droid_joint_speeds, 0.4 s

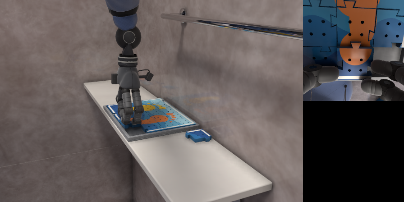R joints 115 35 -128 117 -66 11 -102, 659 -220 27, -7 -6 -100, -3 -100 7, 39, tips 0 -33 160, 15 35 162, -15 22 157. Torso joints 581. Base. Camera 393 -1073 403, 36 87 -33, 92 -38 0

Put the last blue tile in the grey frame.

[0.04, 0.01, 0.02, 0.02, -0.03, 0.04, 0.01, 0.65, 0.000, -0.012, 0.007, 0.000, 0.008, 0.014, 0.000, 0.029, 0.015, 0.000, 0.000, 0.000, 0.000]
